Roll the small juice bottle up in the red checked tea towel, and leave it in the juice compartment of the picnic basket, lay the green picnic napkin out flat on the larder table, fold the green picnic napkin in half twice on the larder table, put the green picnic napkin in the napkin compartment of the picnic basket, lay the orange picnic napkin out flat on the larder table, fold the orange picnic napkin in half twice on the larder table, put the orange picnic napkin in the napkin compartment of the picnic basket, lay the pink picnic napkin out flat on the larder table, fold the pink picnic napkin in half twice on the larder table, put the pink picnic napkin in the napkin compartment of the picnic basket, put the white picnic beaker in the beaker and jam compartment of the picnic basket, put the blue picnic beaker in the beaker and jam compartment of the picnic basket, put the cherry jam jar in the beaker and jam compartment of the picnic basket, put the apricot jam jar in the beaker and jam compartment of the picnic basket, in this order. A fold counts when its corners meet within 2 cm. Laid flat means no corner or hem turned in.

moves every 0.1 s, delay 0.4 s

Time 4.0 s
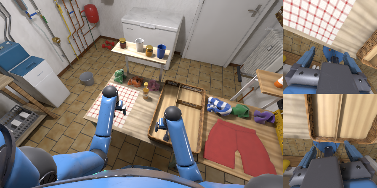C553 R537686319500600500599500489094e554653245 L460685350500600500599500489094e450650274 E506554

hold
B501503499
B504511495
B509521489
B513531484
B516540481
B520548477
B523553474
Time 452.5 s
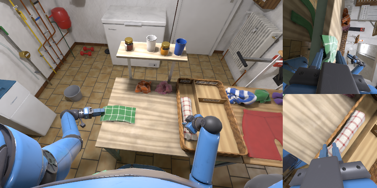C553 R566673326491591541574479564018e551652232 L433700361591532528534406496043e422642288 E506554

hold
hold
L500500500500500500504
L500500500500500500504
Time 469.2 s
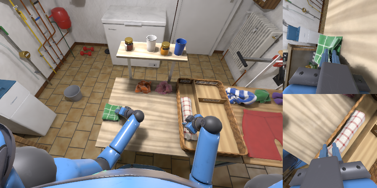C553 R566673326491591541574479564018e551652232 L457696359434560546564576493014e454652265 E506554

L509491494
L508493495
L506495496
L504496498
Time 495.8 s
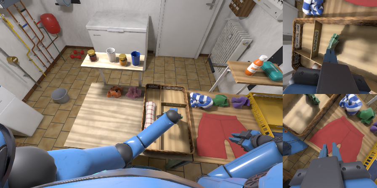C553 R624670303491591541574479564018e565652248 L560700353531584545491550414002e478644278 E506554

L500478507506500499500
L501476509507500499500
L501477510507500499500
L501479514508500499500
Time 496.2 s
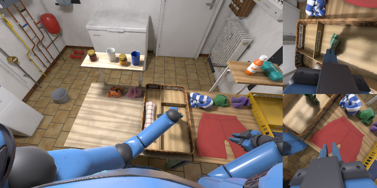C553 R624670303491591541574479564018e565652248 L560696354531582548491553415002e478644278 E506554

L502481519509500499500
L503483521509500499500
L503486521508500500500
L503489523508500500500
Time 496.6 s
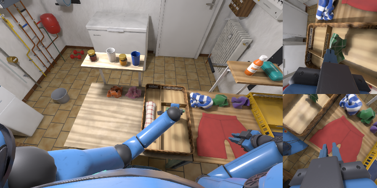C553 R624670304491591541574479564018e565652248 L561686358533576556491561421002e477644277 E506554

L503492525507500499500
L502495525505500499500
L501499523503500499500
L501503523502500500500
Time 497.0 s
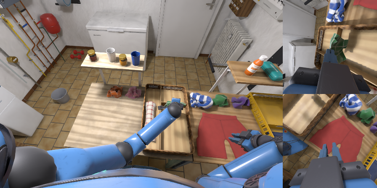C553 R624670303491591541574479564018e565652248 L562679368533568565492571430002e479643279 E506554

L501506522502500500500
L502510516
L501514510
L501519505
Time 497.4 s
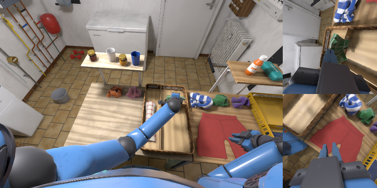C553 R624670303491591541574479564018e565652248 L563678380534563570493576435002e483639286 E506554

L501522501
L500518499
L500512499
L499507499
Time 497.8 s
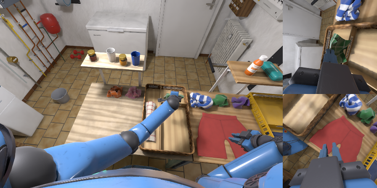C553 R624670303491591541574479564018e565652248 L564684385534562570493576436002e485637290 E506554

L499503499
hold
hold
hold
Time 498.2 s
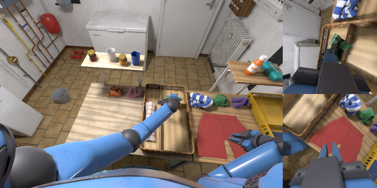C553 R624670303491591541574479564018e565652248 L564691385534562570493576436002e487635291 E506554

hold
hold
hold
hold
hold
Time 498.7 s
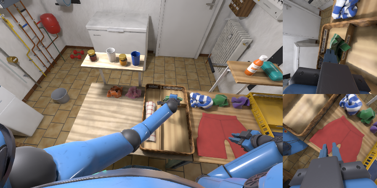C553 R624670303491591541574479564018e565652248 L564691385534562570493576436002e487635291 E506554

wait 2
L500499501
L500497503
L500495505
L500493508
L501491511
L501490513
L501491514501500500500
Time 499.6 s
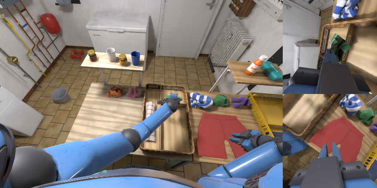C553 R624670303491591541574479564018e565652248 L564691386534562570493576436002e487635292 E506554

L501494515
L502497515
L501502513
L501506509
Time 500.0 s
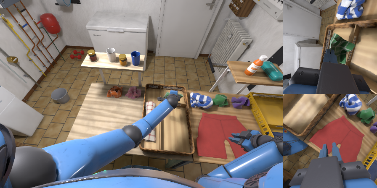C553 R624670303491591541574479564018e565652248 L564687392534562571493577436002e489631296 E506554

L501509505
L500511501
L500510498
L500507497
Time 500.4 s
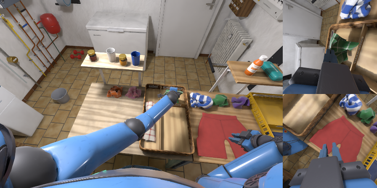C553 R624670303491591541574479564018e565652248 L565687397534562571493577436002e492627300 E506554

L500503499
L500501500
hold
hold
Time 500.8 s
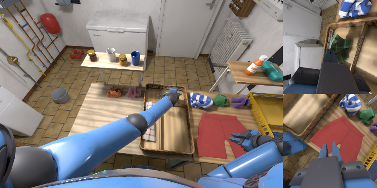C553 R624670303491591541574479564018e565652248 L565692397534562571493577436002e494622304 E506554

hold
hold
hold
hold
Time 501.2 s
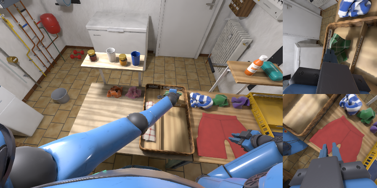C553 R624670303491591541574479564018e565652248 L565692397534562571493577436002e495621304 E506554

hold
hold
hold
hold
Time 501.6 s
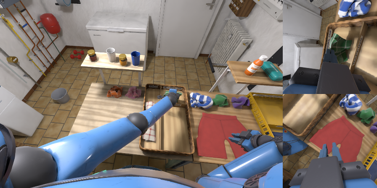C553 R624670303491591541574479564018e565652248 L565692397534562571493577436002e495621304 E506554

hold
hold
L499500499
L499500498
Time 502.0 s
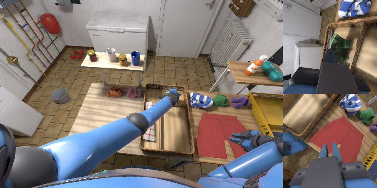C553 R624670303491591541574479564018e565652248 L565692397534562571493577436002e495621304 E506554

L499501496
L500500492
L499501488
L498502486
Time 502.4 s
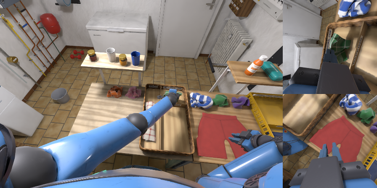C553 R624670303491591541574479564018e565652248 L565692397534562571493577436002e495622304 E506554

L497502483
L497502480
L498504481
L498507483
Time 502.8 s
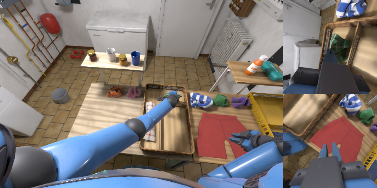C553 R624670303491591541574479564018e565652248 L565693393534562571493577436002e492626300 E506554

L499508484
L499509484
L499509485
L498510485
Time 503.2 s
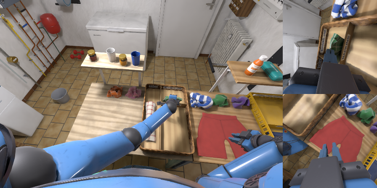C553 R624670304491591541574479564018e565652248 L563695384534562571493577436002e487635291 E506554

L498509485
L498510484
L498511484
L498511483
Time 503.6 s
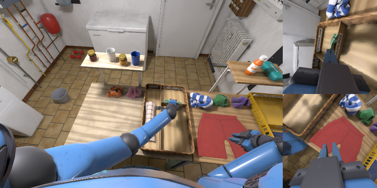C553 R624670303491591541574479564018e565652248 L563699378534562571493577436002e485637288 E506554

L499510484
L498510486499500500500
L498511486
L499511486499500500500
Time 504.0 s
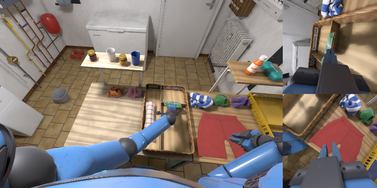C553 R624670303491591541574479564018e565652248 L562704371534562571493577436002e483640283 E506554

L499512485499500500500
L498511483498500500500
L498511483497500500500
L498511484497500501500
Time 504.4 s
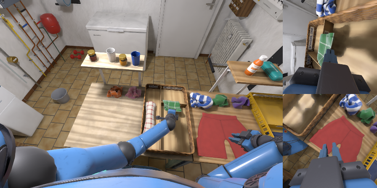C553 R624670303491591541574479564018e565652248 L561708364534563570493576435002e481642280 E506554

L498511485497500501500
L499510487497500500500
L499508490
L499506492498500500500
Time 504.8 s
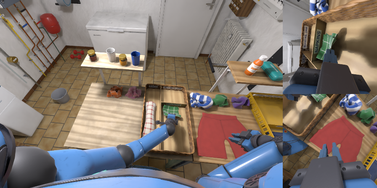C553 R624670304491591541574479564018e565652248 L560713357534565568493574433002e480644277 E506554

L500504495
hold
hold
hold
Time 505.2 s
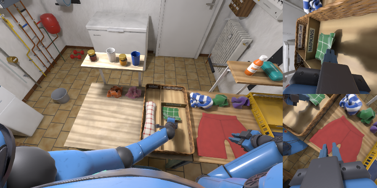C553 R624670303491591541574479564018e565652248 L560718352534568566493571430002e479645275 E506554

hold
L500500500
L499502499
L499504499499500500500
L499504499
L499503499
L499503499
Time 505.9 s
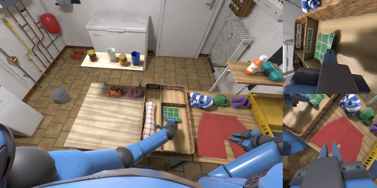C553 R624670303491591541574479564018e565652248 L560718351534568565493571430002e479645275 E506554

L500502499499501501500
hold
L500499500500500500500
hold
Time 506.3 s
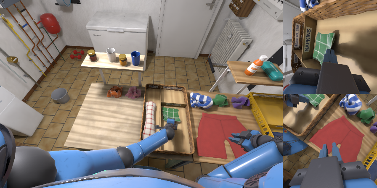C553 R624670303491591541574479564018e565652248 L560720351534569564493570429002e479644275 E506554

hold
L500500500500500500516
hold
hold
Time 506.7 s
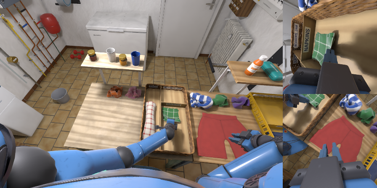C553 R624670303491591541574479564018e565652248 L560721351534570563492569428002e479644275 E506554

hold
hold
hold
hold
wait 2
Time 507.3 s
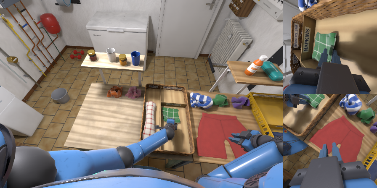C553 R624670303491591541574479564018e565652248 L560721351534570564492569428018e479644275 E506554

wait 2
L499500499
L499499498
L498496495
L497492492
L495487488
L493483485
L492481485
L492479487
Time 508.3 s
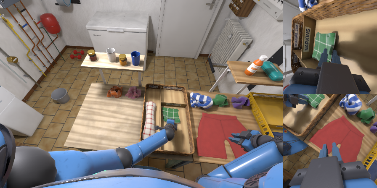C553 R624670303491591541574479564018e565652248 L559719349533570563492569428018e478645274 E506554

L493476490
L493473493
L493473494
L492474495500499500500
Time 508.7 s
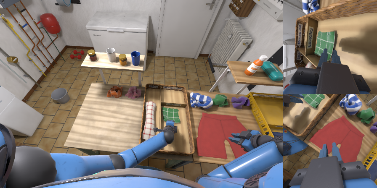C553 R624670304491591541574479564018e565652248 L556712343534570563492569428018e470649268 E506554

L489476497500498499500
L485480498500498499500
L481485501500497499500
L477490503500495499500
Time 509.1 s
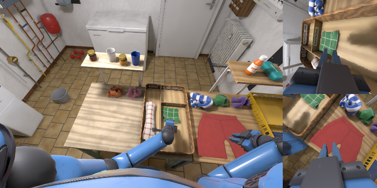C553 R624670303491591541574479564018e565652248 L552700339534570563492569428018e464651264 E506554

L474492504500494498500
L473494504500494498500
L472495505499494498500
L471494506499494498500
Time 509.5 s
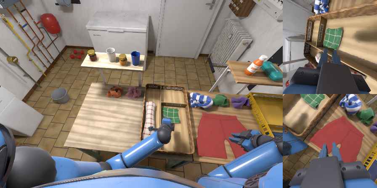C553 R624670304491591541574479564018e565652248 L544691339531569565497569428018e457652260 E506554

L472493506500494498500
L473494506500494498500
L474494505500494498500
L476495503500494498500
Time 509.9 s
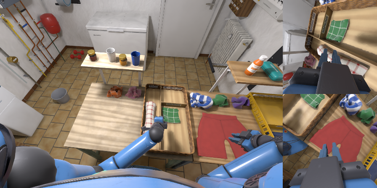C553 R624670304491591541574479564018e565652248 L533689341528569566505568427018e451652257 E506554

L480496503499495499500
L485496503499497499500
L492498502500498500500
L497499501
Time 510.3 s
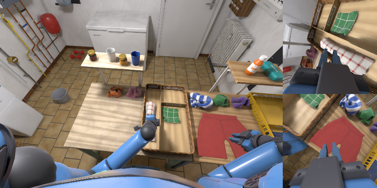C553 R624670303491591541574479564018e565652248 L521686344524569568513568427018e446653253 E506554

L499499501
hold
L500500500
hold
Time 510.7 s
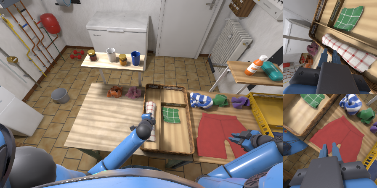C553 R624670304491591541574479564018e565652248 L515685345522569569517567428018e443652251 E506554

hold
B500505500
B500514500
L498500500500500499500 B500525500
B500534500
B499542499
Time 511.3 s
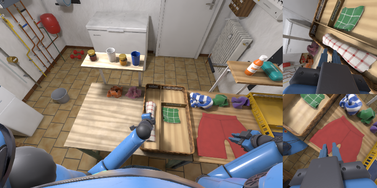C553 R624670304491591541574479564018e565652248 L515685345522569569517567428018e443652251 E506554

B499548499
B500553500
B500556500
B499557499
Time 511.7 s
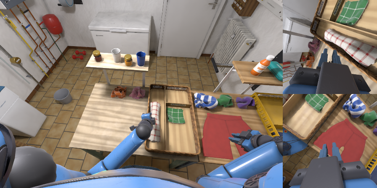C553 R623670304490591541574479564018e566652248 L515685345522569569517567428018e444652251 E506554

B499556499
B500553500
B500549500
B500543500
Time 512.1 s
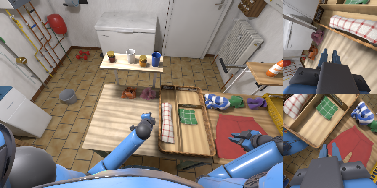C553 R624670303491591541574479564018e565652248 L515685345522569569518567428018e443652251 E506554

B500536500
B500527499
B499517499
B500507500
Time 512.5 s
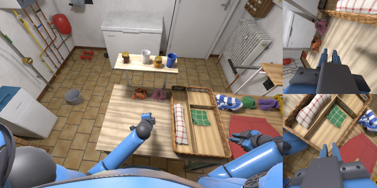C553 R624669303491591541574478564018e569652248 L516685345523569569518567428018e447652251 E506554

hold
hold
R502501500
hold
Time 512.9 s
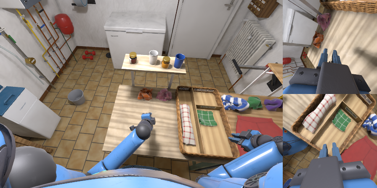C553 R624669303491591541574478564018e567652247 L516685345523569569518567428018e445652251 E506554

hold
hold
hold
hold
